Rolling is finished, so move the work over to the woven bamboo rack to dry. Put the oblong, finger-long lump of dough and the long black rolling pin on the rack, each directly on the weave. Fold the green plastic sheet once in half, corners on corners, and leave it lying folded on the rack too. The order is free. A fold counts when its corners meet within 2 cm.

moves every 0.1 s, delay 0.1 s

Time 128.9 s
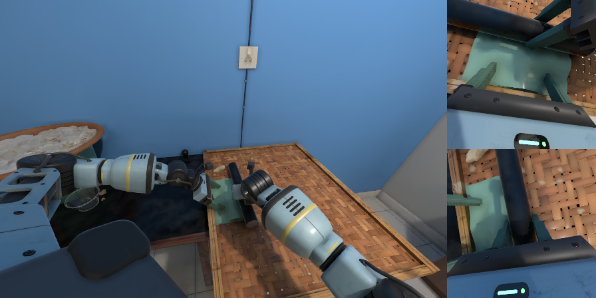C533 R519631357491584554599500517044e559581259 L498632354568573511516500401100e392569321

R510504502
R511504502
R511505502
R510505502
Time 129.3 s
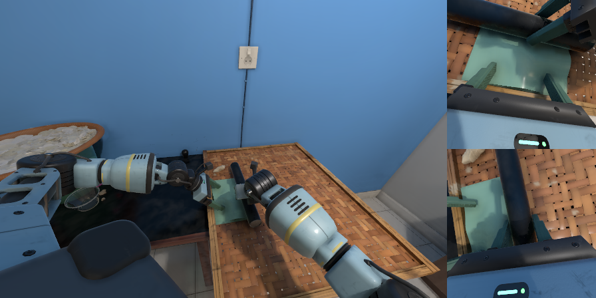C533 R522631357491584554599500517044e560581258 L498632354568573511516500401100e392569321

R509505502
R507505501
hold
R502504501
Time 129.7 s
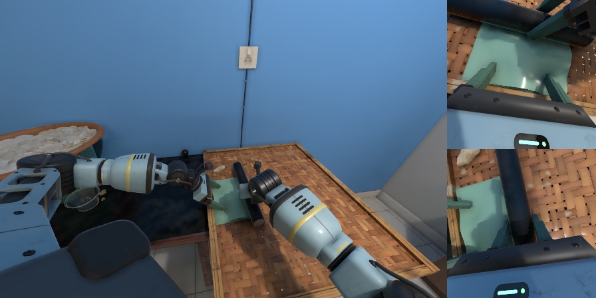C533 R525631358491584554599500517044e561581258 L498632354568573511516500401100e392569321

hold
hold
hold
hold
R506497501
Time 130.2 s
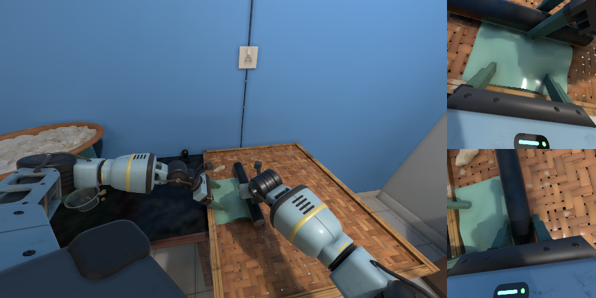C533 R525631358491584554599500517044e561580258 L498632354568573511516500401100e392569321

R513493501
R521493503
R527496505
R531498506
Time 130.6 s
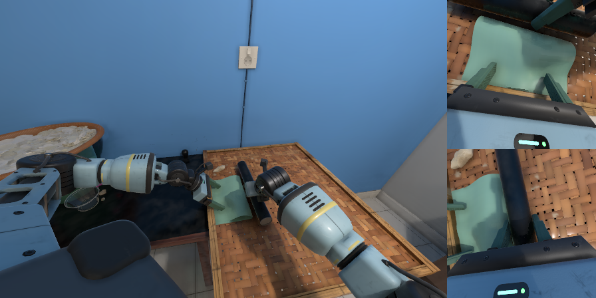C533 R532629358491584553599500517044e564579258 L498632354568573511516500401100e392569321

R531501506500500501500
R525503505
R518505504
R512507503
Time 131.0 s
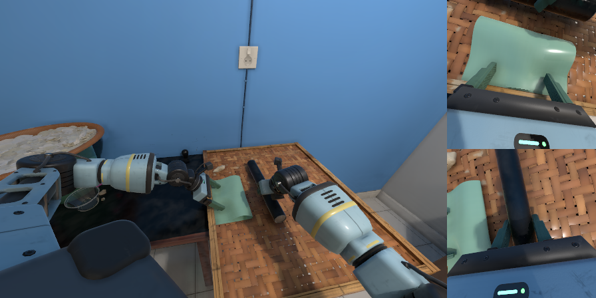C533 R543629360491584553599500517044e568578257 L498632354568573511516500401100e392569321

R510508503
R506505502
hold
hold
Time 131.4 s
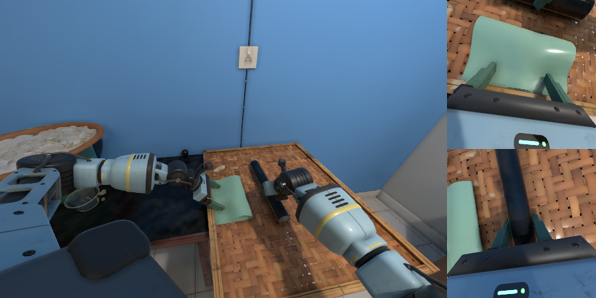C533 R548631361491584554599500517044e569579257 L498632354568573511516500401100e392569321

hold
L499510500
L499507500
L502506501
L506505502
L510504503
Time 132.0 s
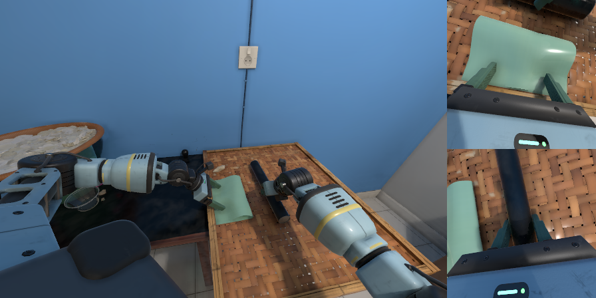C533 R547631361491584554599500517044e569579256 L498632354567573511516500401100e392569321

L511504504
L511504505
L510503505
L508503503
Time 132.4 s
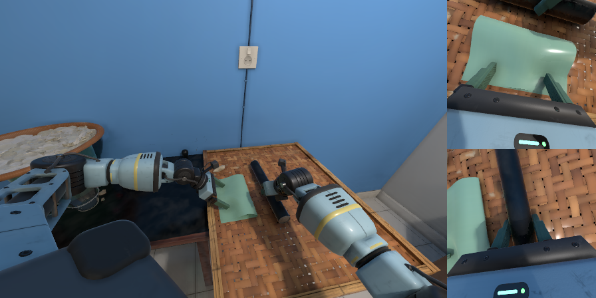C533 R547631361491584554599500517044e569579256 L502632356567574511516500401100e396571323

hold
hold
hold
L499496500
L498491500
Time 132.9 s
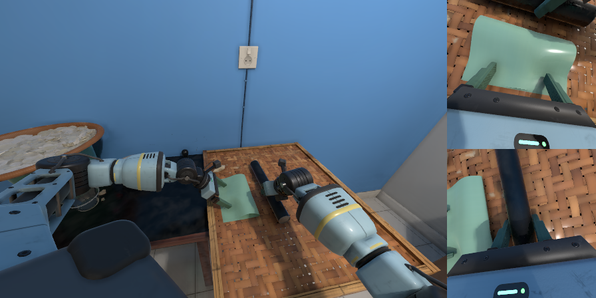C533 R548631361491584554599500517044e569579256 L504632356567574511516500401100e397572324

L494485500
L487480499
L479471497
L475465496
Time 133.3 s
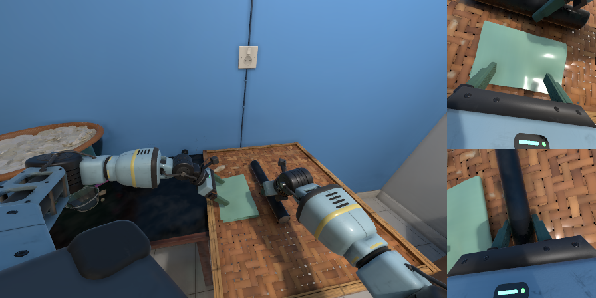C533 R547631361491584554599500517044e569579256 L501626356566574511516500401100e394569322

L477468496
L483477497
L492489499
L498497500
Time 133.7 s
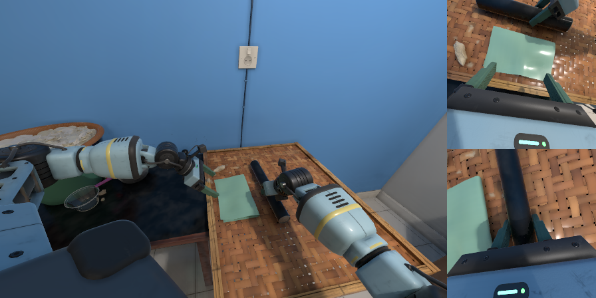C533 R547631361491584554599500517044e569579256 L491612354566574511516500401100e385560317

hold
hold
L500501500
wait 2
L500501501
hold
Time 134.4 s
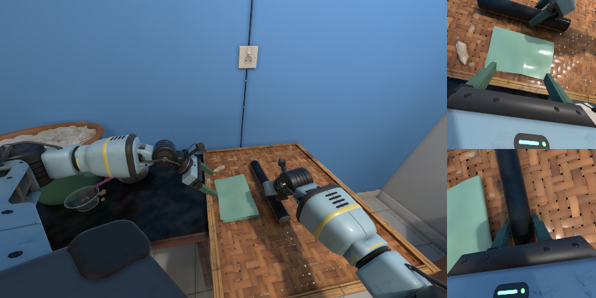C533 R547631361491584554599500517044e569579256 L491612354566574511516500401100e384559317

hold
hold
R500500500500500500500
hold
hold
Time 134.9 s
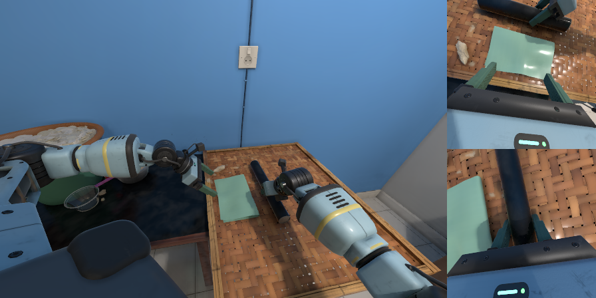C533 R547631361491584554599500517044e569579256 L491612354566574511516500401100e384559317

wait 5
R500500500500500500522
hold
hold
hold
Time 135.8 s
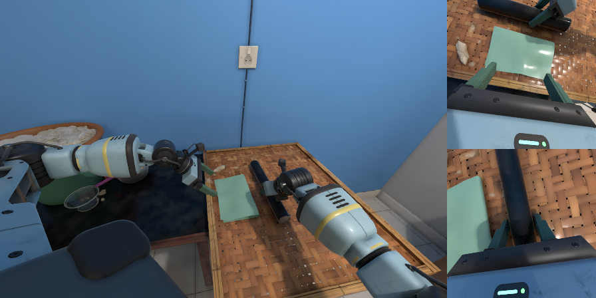C533 R547631361491584554599500517060e569579256 L491612354566574511516500401100e384559317

R500498499
R501491494499500500500
R503483488
R505473482
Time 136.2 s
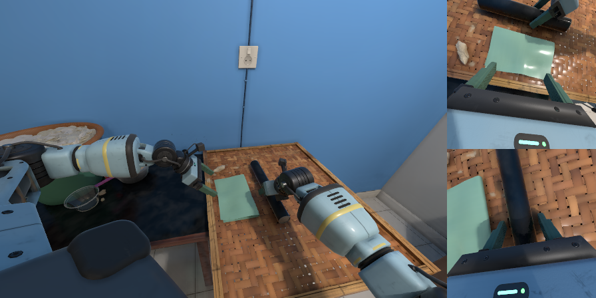C533 R547631360491584554599500517066e571578255 L491612354566574511516500401100e384559316

R505466478500500499510
R506462477
R506462477499500500517
R507463478
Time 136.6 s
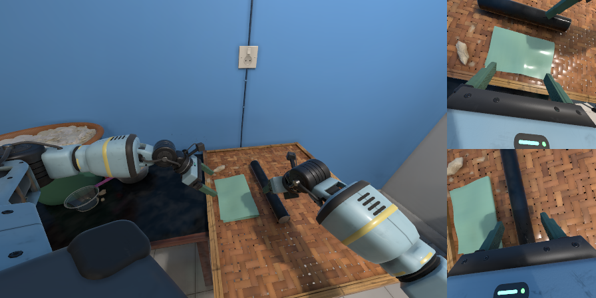C533 R550616351492584554599499517076e584575250 L491612354566574511516500401100e384559316

R508466480499500501506
R507474484
R504482489500500500500
R501491495
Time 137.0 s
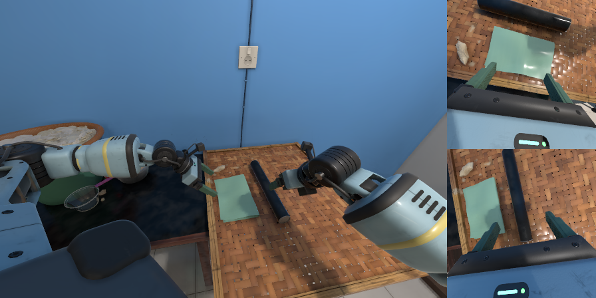C533 R553601342491584553599500516096e593571246 L491612354566574511516500401100e384559317

R500497499
hold
hold
hold
hold
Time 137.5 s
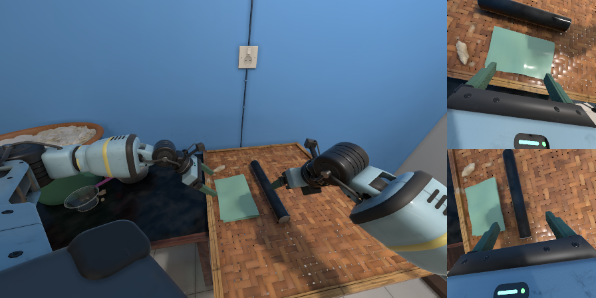C533 R554599341491584553599500516096e594570245 L491612354566574511516500401100e384559316

hold
R500499499
hold
R500500500
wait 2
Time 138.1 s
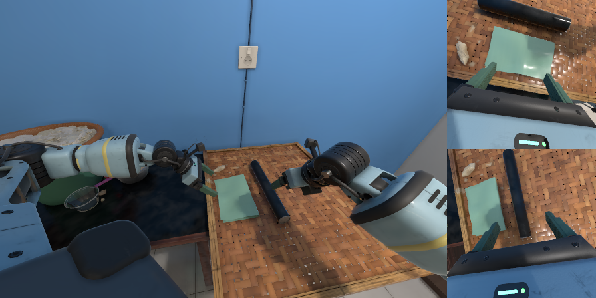C533 R553599341491584553599500516096e594569245 L491612354566574511516500401100e384559317

hold
hold
hold
hold
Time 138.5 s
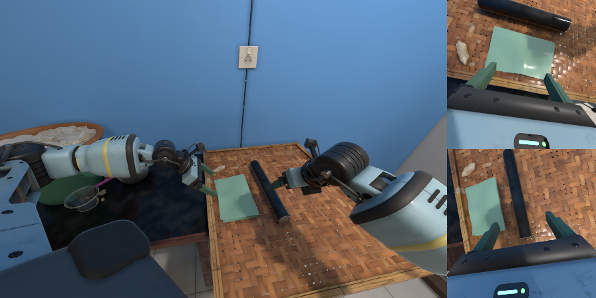C533 R553599341491584553599500516096e594570245 L491612354566574511516500401100e384559317

hold
hold
hold
hold
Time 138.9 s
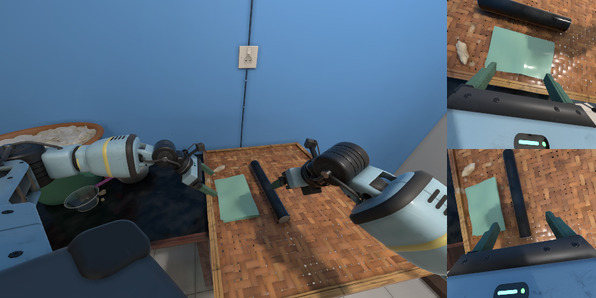C533 R553599341491584553599500516096e594569245 L491612354566574511516500401100e384559316

done
